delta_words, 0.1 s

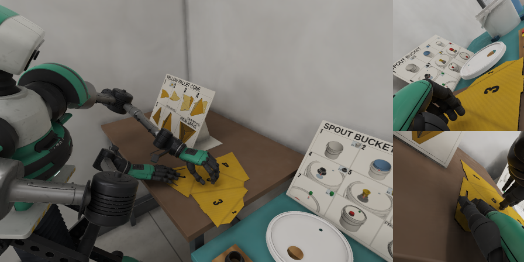R -192 608 705, 23 97 6, 95 -23 22, 30, tips 56 104 74, 27 144 96, 5 155 100, -18 145 97, -40 122 85. L 18 547 656, 40 90 -18, -82 44 38, 27, tips 17 -27 123, 21 -69 125, 4 -70 125, -12 -70 122, -28 -72 109. Base. Camera 1392, -2 46 89, 100 4 0

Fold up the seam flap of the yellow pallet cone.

R left 19 down 3 near 3 cw 2 tipleft 2 close 15t500501500i500499501m501489511r501498503l500500500 L left 21 down 7 near 14 cw 3 tipleft 1 open 20t505520502i500500500m500500500l500500500 B500500500
